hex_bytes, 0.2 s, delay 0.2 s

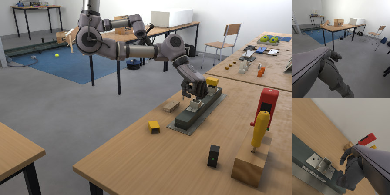R 188 384 803, -5 98 -17, 82 -5 -57, 8, tips 15 30 109, 22 62 110, 5 44 74, -11 40 66, -27 38 60. L 41 372 1595, 57 79 23, 41 -4 -91, 96, tips 15 12 123, 26 -105 124, 5 -106 125, -16 -106 122, -40 -102 103. Base. Camera 475, 1 43 90, 100 -2 0

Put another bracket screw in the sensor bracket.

9947057BB7A381A5E3E7C800800800800800800800800800800800800800800800800800800800800800000800800800800800800800800800800800800800800800800800800
